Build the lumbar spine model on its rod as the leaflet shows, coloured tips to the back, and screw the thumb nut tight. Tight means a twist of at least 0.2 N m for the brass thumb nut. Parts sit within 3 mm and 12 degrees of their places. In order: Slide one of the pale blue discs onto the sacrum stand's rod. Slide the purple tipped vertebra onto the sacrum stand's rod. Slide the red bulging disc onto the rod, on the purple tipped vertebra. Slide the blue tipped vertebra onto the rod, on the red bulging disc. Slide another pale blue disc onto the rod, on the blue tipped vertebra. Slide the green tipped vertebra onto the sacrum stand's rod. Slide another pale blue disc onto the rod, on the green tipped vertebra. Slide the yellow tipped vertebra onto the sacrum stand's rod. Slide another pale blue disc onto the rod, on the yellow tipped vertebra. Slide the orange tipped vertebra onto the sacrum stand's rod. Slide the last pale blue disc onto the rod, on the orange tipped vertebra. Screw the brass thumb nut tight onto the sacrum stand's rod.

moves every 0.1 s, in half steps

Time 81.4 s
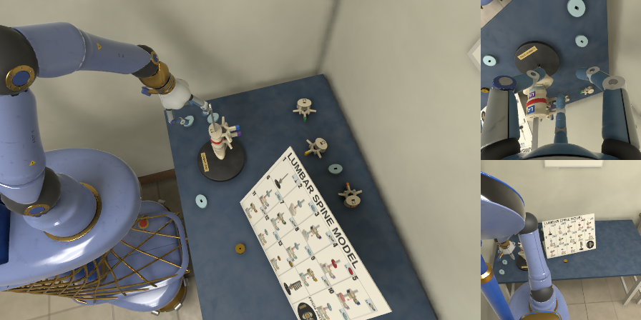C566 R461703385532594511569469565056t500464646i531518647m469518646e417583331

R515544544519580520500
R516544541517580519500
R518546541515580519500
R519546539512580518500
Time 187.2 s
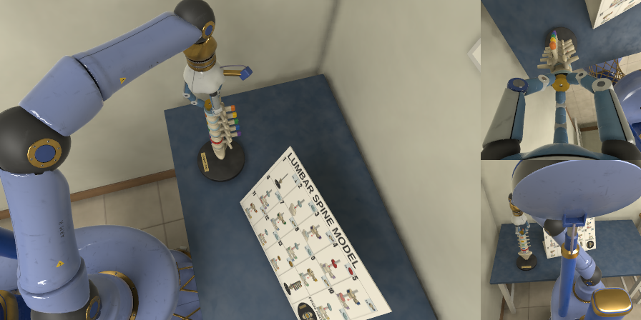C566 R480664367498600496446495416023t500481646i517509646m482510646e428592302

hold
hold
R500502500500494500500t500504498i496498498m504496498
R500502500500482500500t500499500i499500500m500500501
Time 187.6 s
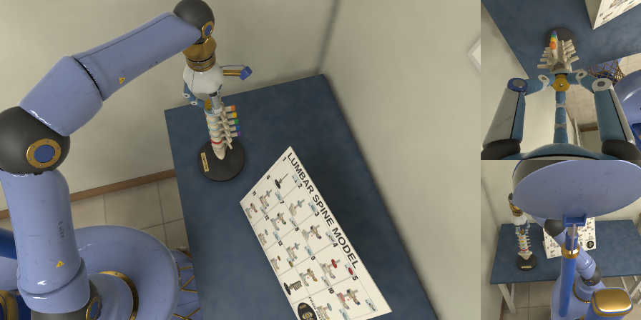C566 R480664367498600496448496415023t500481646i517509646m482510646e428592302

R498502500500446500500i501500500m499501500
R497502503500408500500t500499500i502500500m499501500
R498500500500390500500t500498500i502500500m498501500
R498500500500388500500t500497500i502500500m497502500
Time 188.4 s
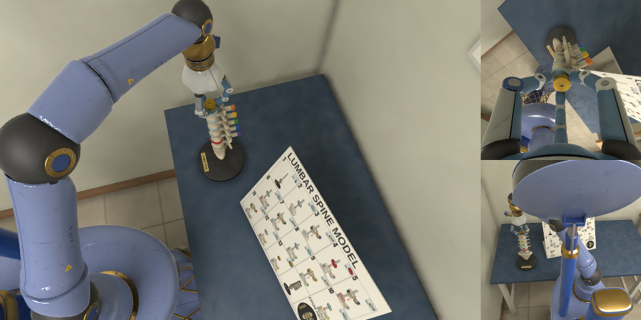C566 R477664366505600498578495438033t500475646i521512646m479511646e434590298

R500500498500390500500i501501500
R500500498500388502500
R502500500500390502500i501501501m499501501
R502500500500390500500
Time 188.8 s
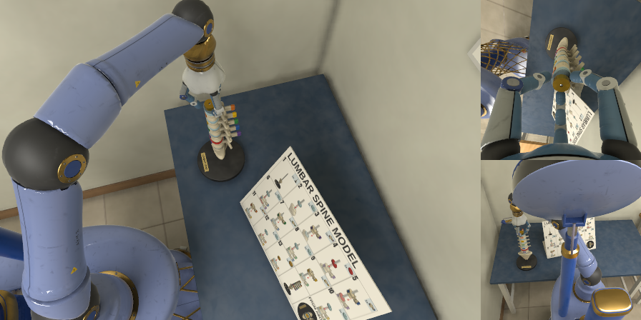C566 R477664365504600502599496516035t500474646i522513646m478512646e438590296

R500498500500388500500e507500494
R500498500500388500500t500499501
R500500500500388500500
R502498500500390500500
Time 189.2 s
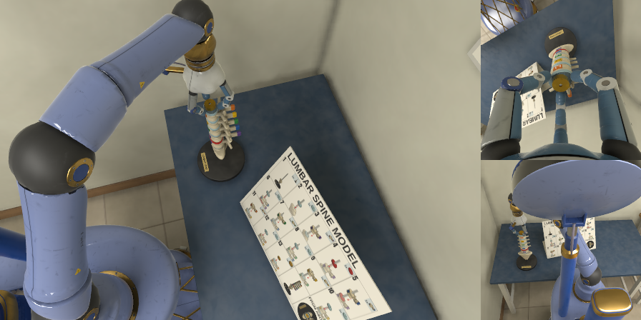C566 R478664364502600505552495585037t500473647i523513647m477513647e440589295

R502498500500390500500
R500500500500390500500
R500500500500388500500
R500500500500388500500
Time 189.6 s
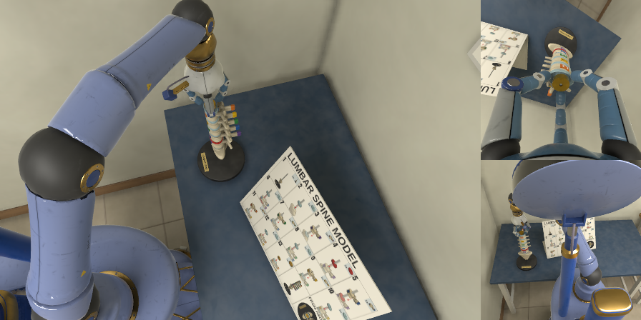C566 R480664364498600504471495596037t500473647i523513647m477513647e444590293

R500500500500390500500
R500500500500390500500
R500498500500388500500
R498498500500388500500
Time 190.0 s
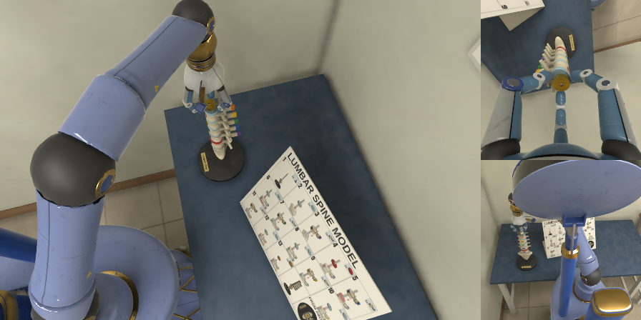C566 R481664365495600501409495541037t500473647i523513647m477513647e447590291

R498500500500390500500
R500500500500390500500t500504500i497498500m503499500
R500500500500390500500t500509500i492495500m508496500
R500500500500398500500t500506499i496498499m504498499
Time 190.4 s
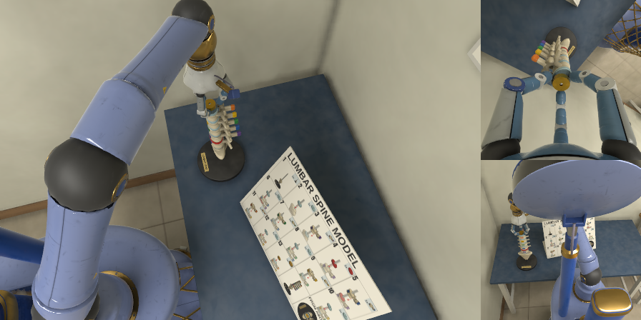C566 R480664367496600497409495459031t500477647i520512647m480512647e451591290

R498500500502440500500t500504498i494496497m506496497
R500500500502492500500t500506497i491494496m508495496
R500498500500550500500t500507498i491494496m509495497
R500498500500592500500t500507498i490494496
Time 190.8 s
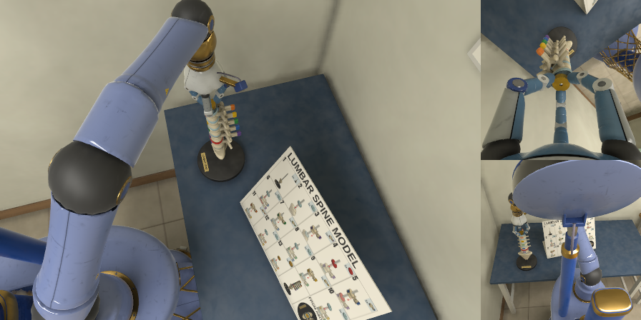C566 R480664367496600497413495450023t500481646i518510646m484509646e452591289

R502498500500608500500t500506498i491495496m506496497
R502498500500612500500t500507497i489495495m507495496e476496512
R502500500500614500500i488494495m508494496
R500500498500612500500t500508497
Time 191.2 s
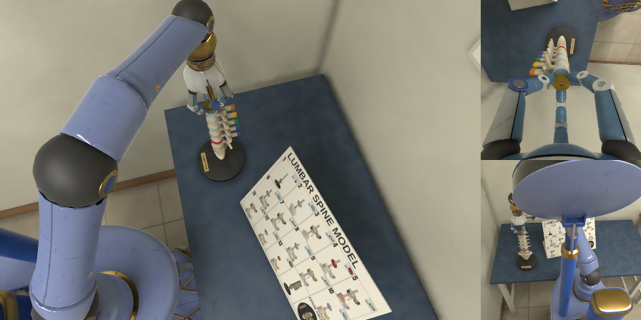C566 R481664366495600501405495531022t500481646i518510646m485509646e447590291

R500498498500612500500
R500498500500612500500m509494495
R500500500500610500500
R500500498500612502500
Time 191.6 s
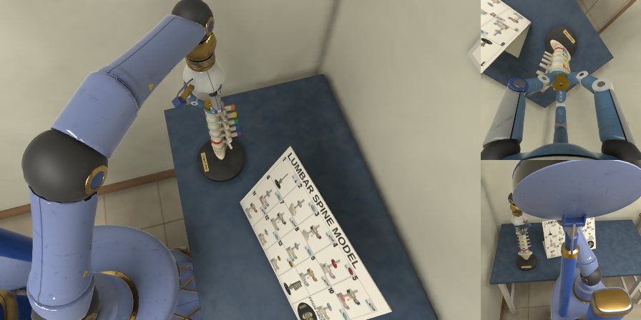C566 R480664364498600504461495592022t500481646i517510647m484509646e444590293

R500498498500612502500
R500498498500612500500
R498500500500612500500
R498500500500610500500
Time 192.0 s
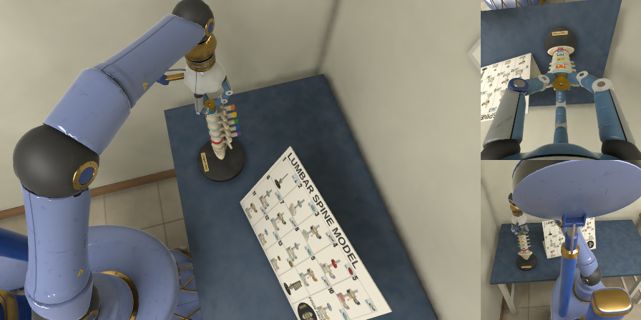C566 R479664364501600505543495590022t500481646i517510647m484509646e441590294

R498498500500612500500
R498498500500612500500
R498500500500612500500
R498500500500610500500
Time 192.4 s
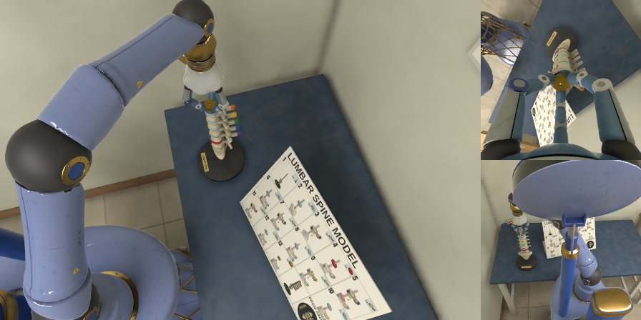C566 R477664365504600502596495526022t500481646i517511646m484509646e438590296

R500500500500610500500
R500500500500612500500
R498500500500612500500
R498500500500610500500e478502513
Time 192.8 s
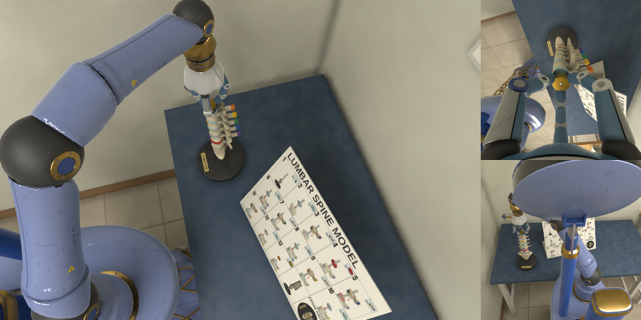C566 R477664366504600498584496446022t500481646i517511647m484509646e435590298

R500500500500612500500
R500500502500612500500
R500498502500612500500
R500498500500612500500
